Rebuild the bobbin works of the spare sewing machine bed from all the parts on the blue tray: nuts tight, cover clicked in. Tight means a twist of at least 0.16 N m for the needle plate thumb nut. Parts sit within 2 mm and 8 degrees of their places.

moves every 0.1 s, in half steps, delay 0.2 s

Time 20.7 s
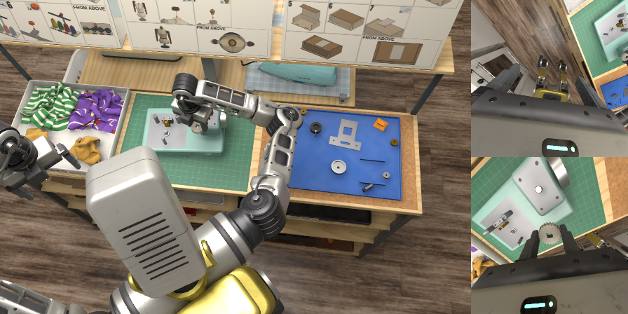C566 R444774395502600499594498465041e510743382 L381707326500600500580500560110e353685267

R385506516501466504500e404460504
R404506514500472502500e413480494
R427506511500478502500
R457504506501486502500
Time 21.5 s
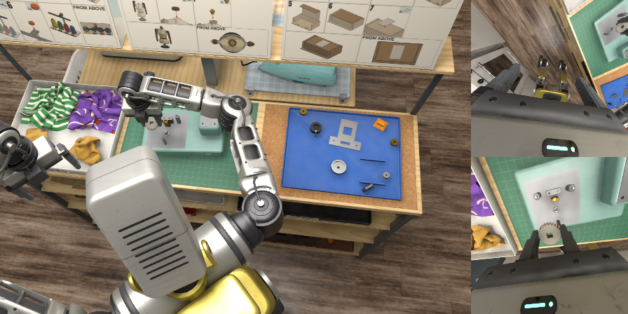C566 R414775399501600500600499497041e483733382 L381707326500600500580500560110e353684267

hold
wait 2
R515518508
R529536517500498502500
R531550518
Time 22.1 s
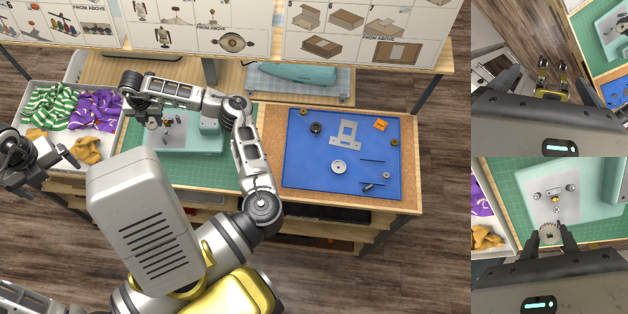C566 R414776399500600500600500497041e484734382 L381707326500600500580500560110e353684267

R521556513
R511556507
R504548501
R500526500
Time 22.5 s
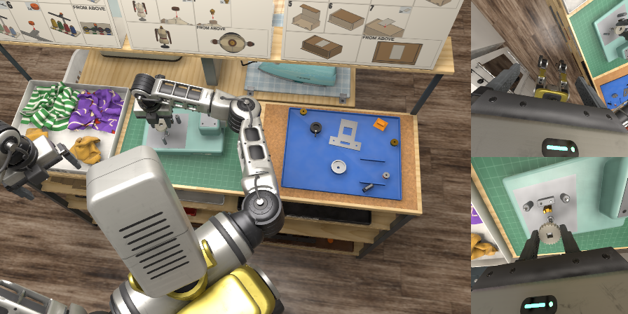C566 R420787402500600500600500498041e489739382 L381707326500600500580500560110e353684267

R500508500
hold
hold
hold
hold
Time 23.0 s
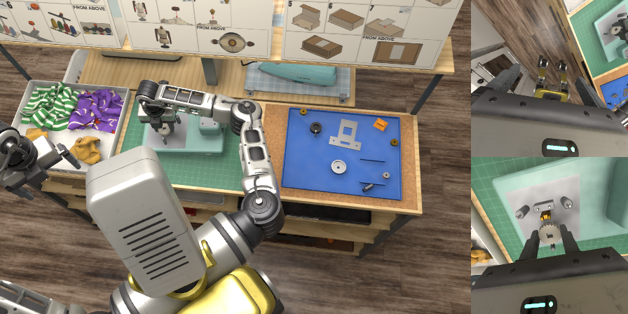C566 R420792402500600500600500497041e489741382 L381707326500600500580500560110e353684267

hold
R500502500500502500500
R500508500
R500512500500502498500
R500512500
R500510500
R500512500
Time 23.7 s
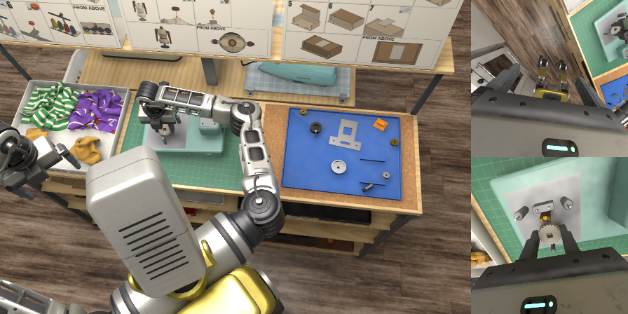C566 R420794403500600500600500496041e489741382 L381707326500600500580500560110e353684267

R500512500
R500512500
R500510500
R500512500
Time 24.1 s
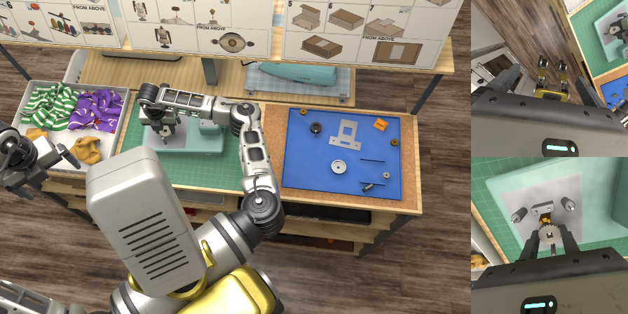C566 R420796403501600500600499496041e489743382 L381707326500600500580500560110e353684267

R500508500
R500504500
hold
hold
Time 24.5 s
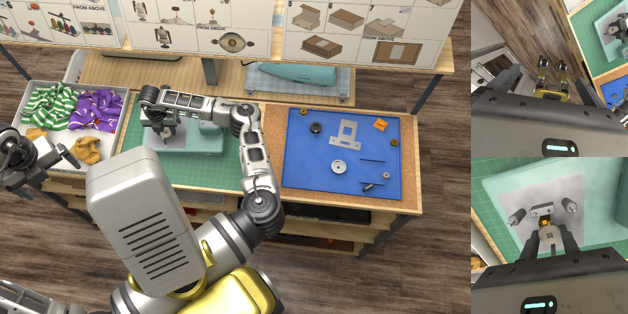C566 R420798403500600500600500496041e489743381 L381707326500600500580500560110e353684267

hold
R500500500500500500514
R500500500500500500507
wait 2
R500490500
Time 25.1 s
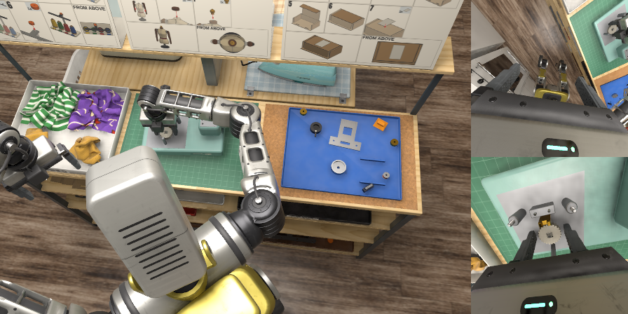C566 R420798403500600500600500496048e489743381 L381707326500600500580500560110e353684267

R500470500
R502446500
R504424499
R528420494500500500504
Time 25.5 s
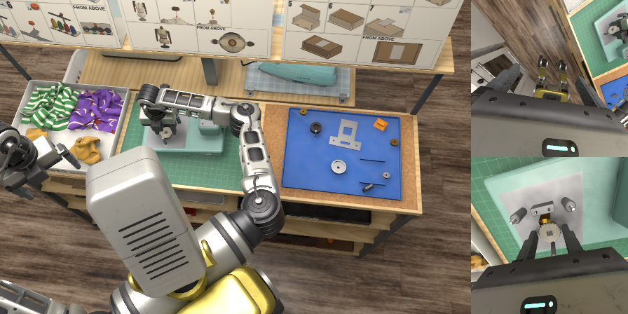C566 R420792403500600500600500496048e489741382 L381707326500600500580500560110e353684267

R567430487500502500500
R599446481
R612460478498502500500
R619476475498504500500
